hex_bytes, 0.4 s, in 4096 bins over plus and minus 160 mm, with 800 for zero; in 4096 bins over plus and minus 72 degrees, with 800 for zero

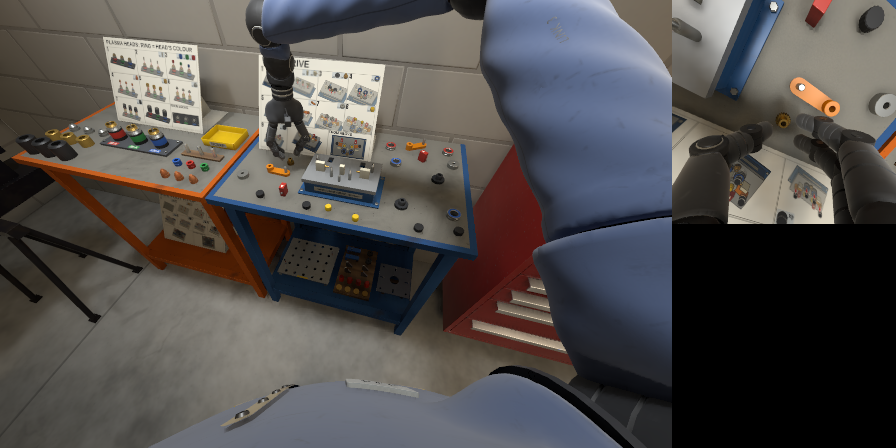R -160 483 715, -5 100 -1, -98 -5 -20, 28, tips 0 -26 177, 15 24 179, -15 24 178. Base. Camera 535, 0 77 63, 100 0 0

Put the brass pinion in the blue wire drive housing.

80A7D4928800800800D0F800800800800800800800800800800800800
